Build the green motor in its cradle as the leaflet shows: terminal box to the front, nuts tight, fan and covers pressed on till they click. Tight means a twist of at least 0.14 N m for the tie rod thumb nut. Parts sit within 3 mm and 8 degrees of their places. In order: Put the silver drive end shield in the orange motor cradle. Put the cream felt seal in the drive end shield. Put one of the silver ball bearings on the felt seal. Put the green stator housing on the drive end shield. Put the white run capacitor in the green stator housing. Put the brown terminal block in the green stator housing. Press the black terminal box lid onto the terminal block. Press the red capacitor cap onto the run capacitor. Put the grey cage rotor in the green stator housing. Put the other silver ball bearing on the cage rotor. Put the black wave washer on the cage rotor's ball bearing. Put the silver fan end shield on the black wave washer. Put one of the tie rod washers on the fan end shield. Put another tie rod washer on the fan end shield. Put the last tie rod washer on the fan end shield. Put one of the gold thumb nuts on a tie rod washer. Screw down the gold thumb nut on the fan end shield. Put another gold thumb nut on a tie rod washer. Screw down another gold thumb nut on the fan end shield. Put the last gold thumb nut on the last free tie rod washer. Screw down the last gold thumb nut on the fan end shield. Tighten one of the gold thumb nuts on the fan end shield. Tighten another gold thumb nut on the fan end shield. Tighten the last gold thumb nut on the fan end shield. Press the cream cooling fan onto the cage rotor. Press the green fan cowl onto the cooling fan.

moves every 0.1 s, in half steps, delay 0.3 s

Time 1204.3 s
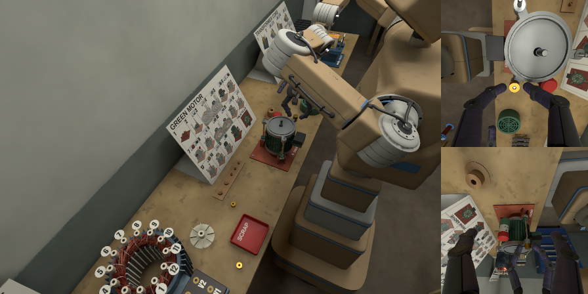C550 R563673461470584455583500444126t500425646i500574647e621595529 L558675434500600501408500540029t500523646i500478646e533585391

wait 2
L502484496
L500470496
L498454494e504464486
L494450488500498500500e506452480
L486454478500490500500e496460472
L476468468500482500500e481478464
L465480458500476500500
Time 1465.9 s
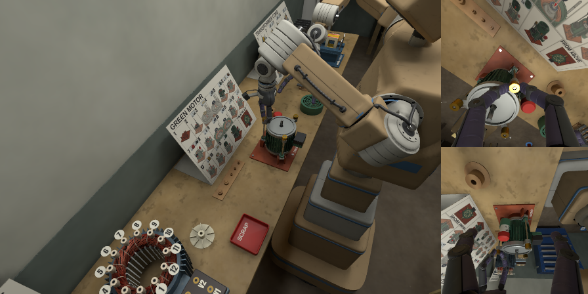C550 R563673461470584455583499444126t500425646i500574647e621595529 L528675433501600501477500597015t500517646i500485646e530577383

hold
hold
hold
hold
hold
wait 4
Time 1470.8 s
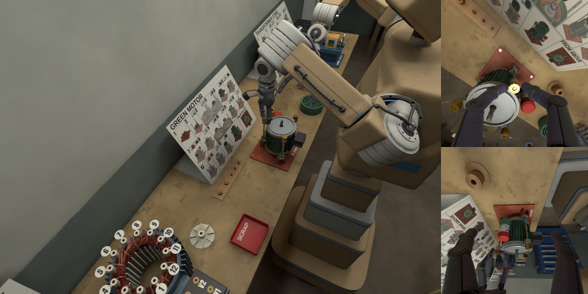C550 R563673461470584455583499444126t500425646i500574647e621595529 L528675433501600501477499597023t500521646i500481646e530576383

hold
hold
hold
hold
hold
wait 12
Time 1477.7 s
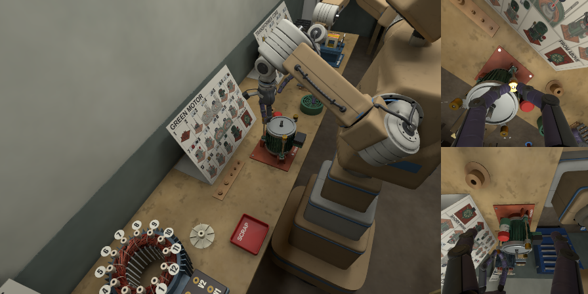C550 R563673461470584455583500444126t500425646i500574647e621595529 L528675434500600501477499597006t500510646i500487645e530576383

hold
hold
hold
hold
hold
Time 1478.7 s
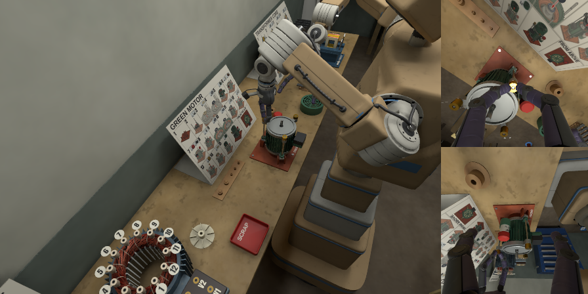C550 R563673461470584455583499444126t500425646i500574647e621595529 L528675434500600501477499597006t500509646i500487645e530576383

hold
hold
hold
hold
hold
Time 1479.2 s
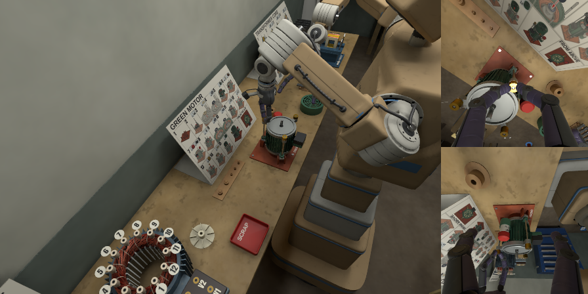C550 R563673461470584455583499444126t500425646i500574647e621595529 L528674434500600501477499597006t500510646i500487645e530576383

hold
hold
hold
hold
hold
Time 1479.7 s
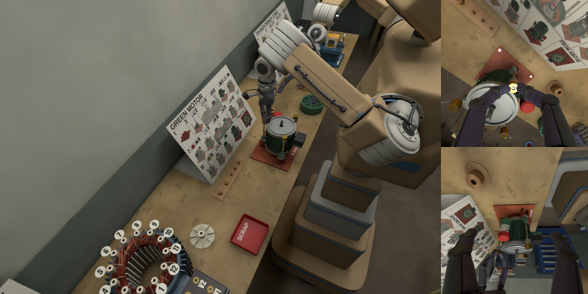C550 R563673461470584455583499444126t500425646i500574647e621595529 L528675434501600501477499597006t500510646i500487645e530576383

hold
hold
hold
hold
hold
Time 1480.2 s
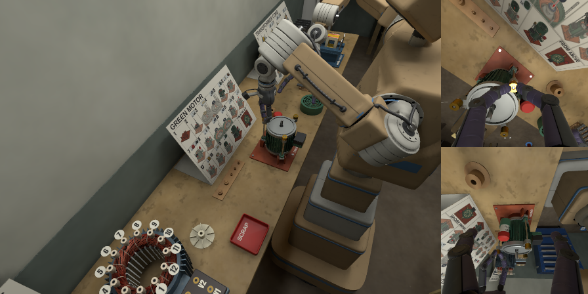C550 R563673461470584455583500444126t500425646i500574647e621595529 L528675434501600501477499597006t500510646i500487645e530576383

hold
hold
hold
hold
hold
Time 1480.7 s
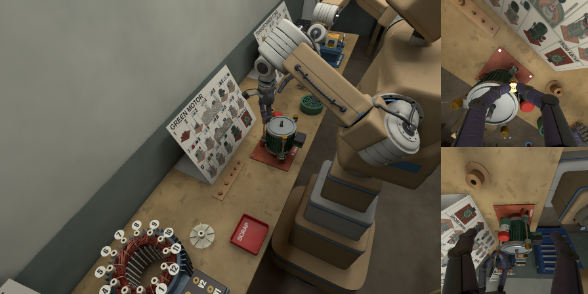C550 R563673461470584455583500444126t500425646i500574647e621595529 L528675434500600501477499597006t500509646i500487645e530576383

hold
hold
hold
hold
hold
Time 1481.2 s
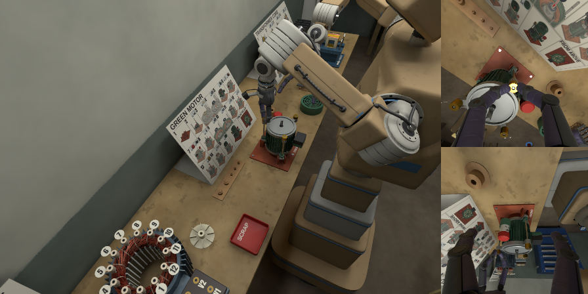C550 R563673461470584455583499444126t500425646i500574647e621595529 L528675434501600501477499597006t500510646i500487645e530576383

hold
hold
hold
hold
hold
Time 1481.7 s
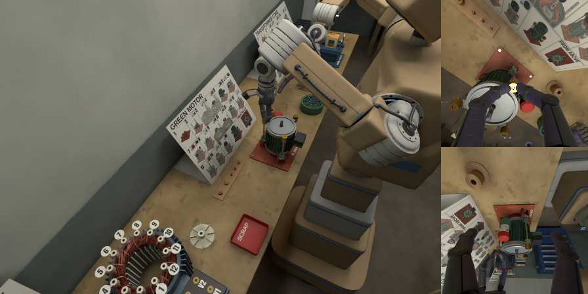C550 R563673461470584455583499444126t500425646i500574647e621595529 L528675434500600501477499597007t500510646i500487645e530576383

hold
L502502494t500495497i500507498
Lt500501499i500502500
L502500496t500506500i500495501
L502502496t500510500i500491501
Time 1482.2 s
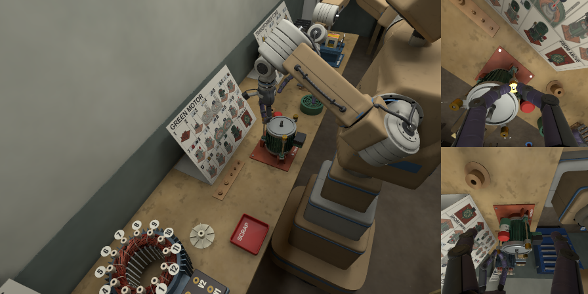C550 R563673461470584455583499444126t500425646i500574647e621595529 L528675434501600501477499597006t500510646i500487645e530576383

Lt500507500i500494501
L500496498t500504500i500497500
hold
hold
hold
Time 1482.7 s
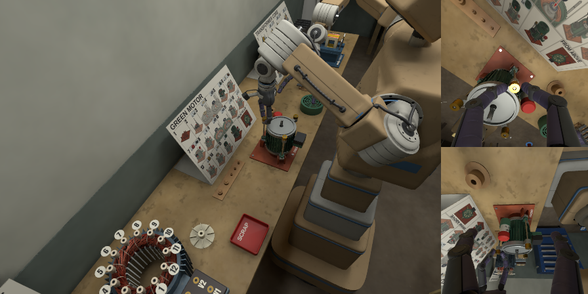C550 R563673461470584455583499444126t500425646i500574647e621595529 L528675433501600501477499597024t500521646i500480646e530576383

Lt500495500i500504500
hold
Lt500495500i500504500
Lt500495500i500504500
Lt500495500i500504500
Lt500495500i500504500
Lt500494500i500505500
Lt500494500
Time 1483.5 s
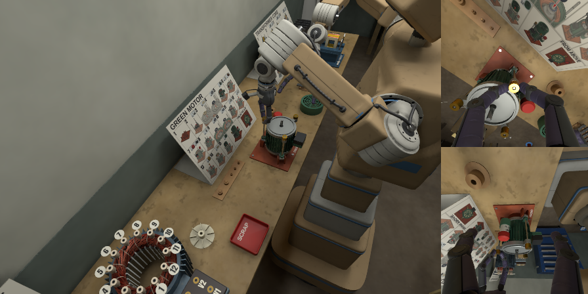C550 R563673461470584455583499444126t500425646i500574647e621595529 L528675434501600501477499597015t500515646i500484646e530576383

Lt500498499i500506500
Li500507499
Li500508499
Lt500497499i500503499
Lt500493498i500508497
Lt500490496i500513494
L502500496t500489496i500515494
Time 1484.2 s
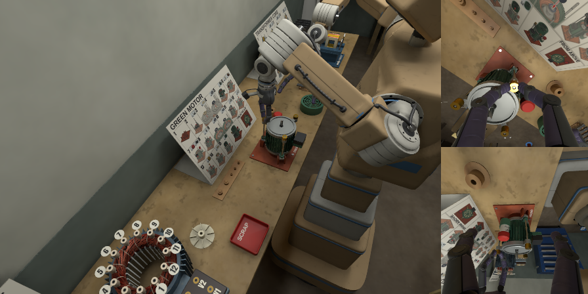C550 R563673461470584455583500444126t500425646i500574647e621595529 L528674433501600501477499597010t500513647i500487648e530576383

hold
hold
hold
hold
hold
hold
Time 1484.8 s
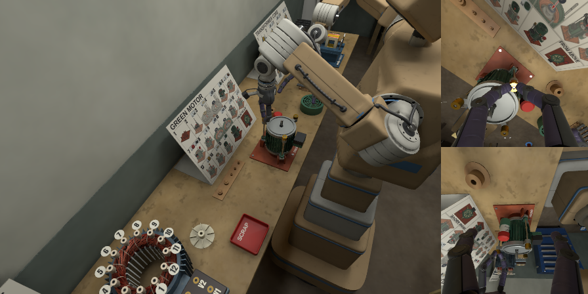C550 R563673461470584455583500444126t500425646i500574647e621595529 L528674434501600501477499597006t500511646i500488647e530576383

Lt500498500i500510497
L500514498t500497499i500509497
Lt500496498i500510496
hold
hold
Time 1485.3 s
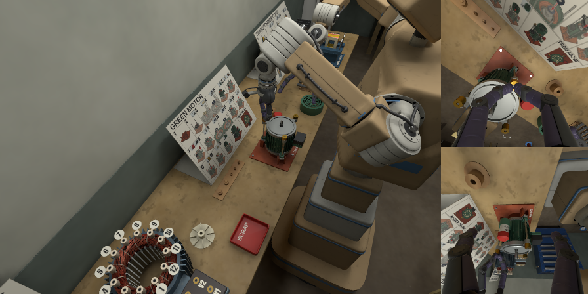C550 R563673461470584455583500444126t500425646i500574647e621595529 L528673433500600501477499597000t500507645i500491645e531575383

hold
hold
hold
hold
hold
Li500510497
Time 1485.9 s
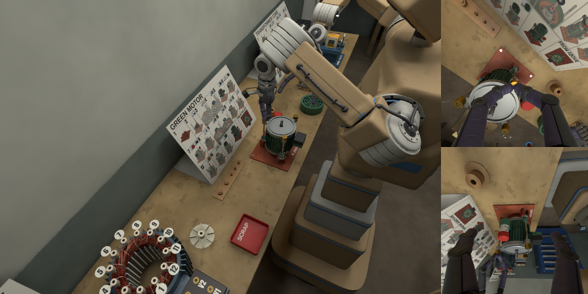C550 R563673461470584455583500444126t500425646i500574647e621595529 L528673433500600501477500597000t500507644i500491645e531575383

hold
hold
hold
hold
hold
hold
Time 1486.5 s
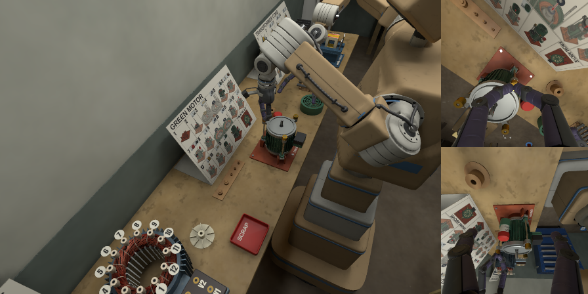C550 R563673461470584455583500444126t500425646i500574647e621595529 L527673433500600500477500597000t500506644i500491645e531575383

hold
hold
hold
hold
hold
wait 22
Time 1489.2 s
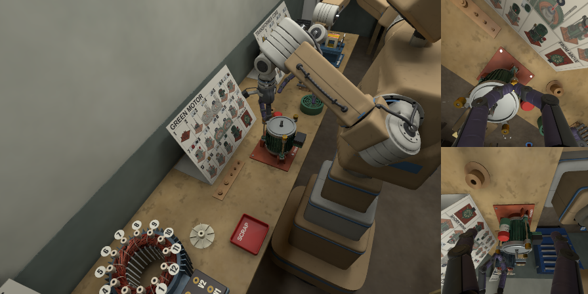C550 R563673461470584455583500444126t500425646i500574647e621595529 L527673433500600500477500597000t500506644i500491645e531575383

hold
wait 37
L504510498
L504506498t500499500i500507498
Lt500506501i500498500
Lt500512502i500491501
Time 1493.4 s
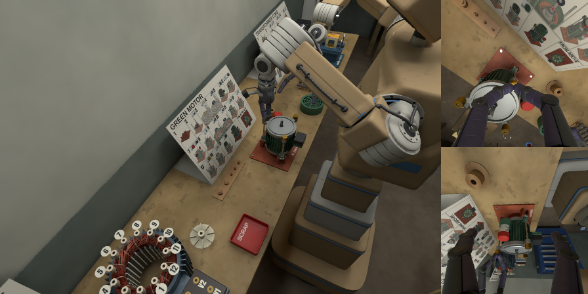C550 R563673461470584455583500444126t500425646i500574647e621595529 L527673433500600500477500597000t500506644i500491645e531575383

L502508498t500513502i500489501
L502508498
Li500496501
hold
hold
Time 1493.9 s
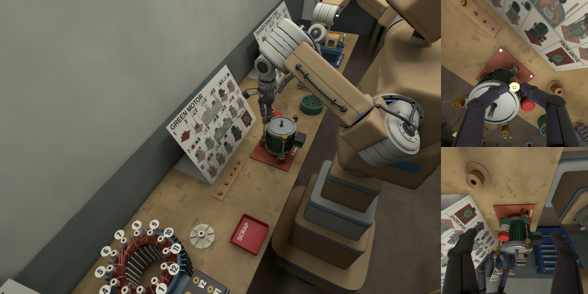C550 R563673461470584455583499444126t500425646i500574647e621595529 L528674433501600500477500597022t500520646i500481646e530576383

hold
hold
L500492498t500498499i500503499
L502486496t500495499i500508498
L502482496t500499500i500502500
L502482496t500497499i500505498
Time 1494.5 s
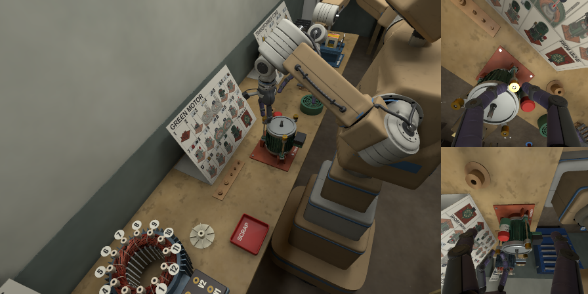C550 R563673461470584455583500444126t500425646i500574647e621595529 L528674433501600501477499597024t500521646i500480647e530576383

Lt500500501i500500501
L500494498t500496499i500505498
Lt500500501i500499501
Lt500496499i500505499
L502498496t500501501i500497502
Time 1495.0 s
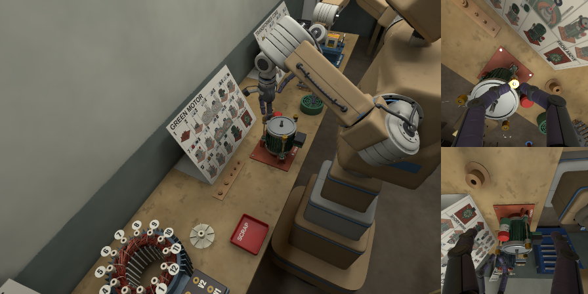C550 R563673461470584455583500444126t500425646i500574647e621595529 L528671433501600501477499597015t500517645i500486645e531574382

Li500497501
hold
hold
Lt500495500i500504500
L500498496
Lt500495500i500505500
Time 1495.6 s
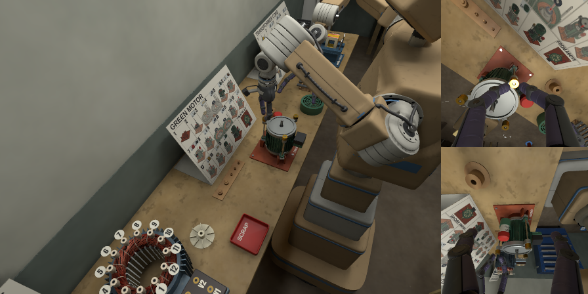C550 R563673461470584455583500444126t500425646i500574647e621595529 L528671434501600501477499597015t500516646i500484646e531574382

Lt500497499i500504499
Lt500491496i500513495
L502500496t500500501i500501500
L502502496t500502501
L500504496
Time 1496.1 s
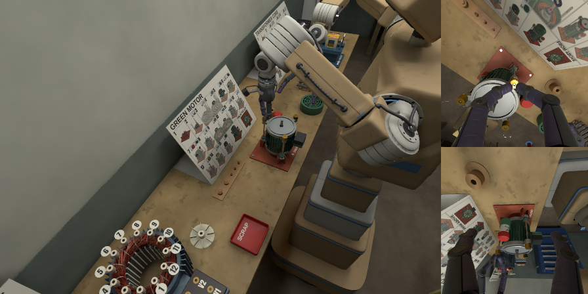C550 R563673461470584455583499444126t500425646i500574647e621595529 L528671433501600501477499597003t500510646i500490646e531574382

L500504496
Li500499501
hold
hold
hold
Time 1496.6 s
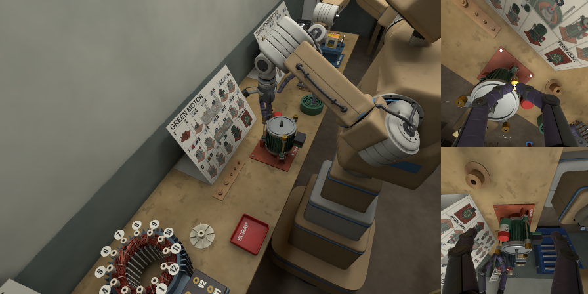C550 R563673461470584455583500444126t500425646i500574647e621595529 L528672433501600501477499597003t500510646i500490646e531574382

hold
hold
hold
hold
hold
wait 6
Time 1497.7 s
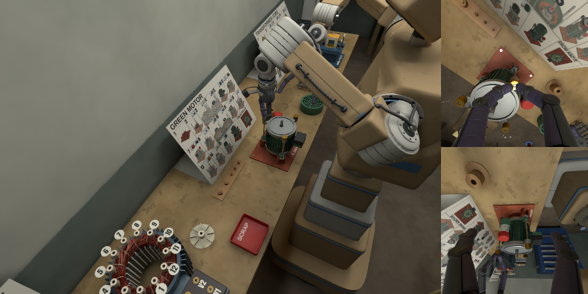C550 R563673461470584455583499444126t500425646i500574647e621595529 L528672433501600501477499597004t500510646i500490647e531575382

hold
hold
hold
hold
hold
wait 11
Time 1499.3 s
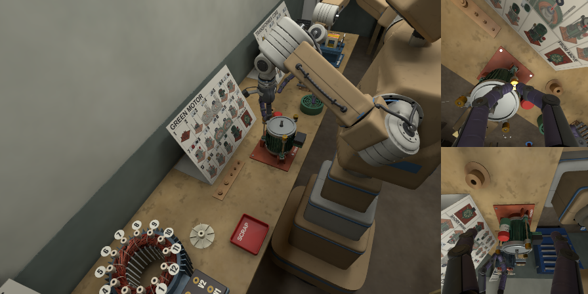C550 R563673461470584455583499444126t500425646i500574647e621595529 L528672433501600501477499597004t500510646i500490647e531575382

hold
hold
hold
hold
hold
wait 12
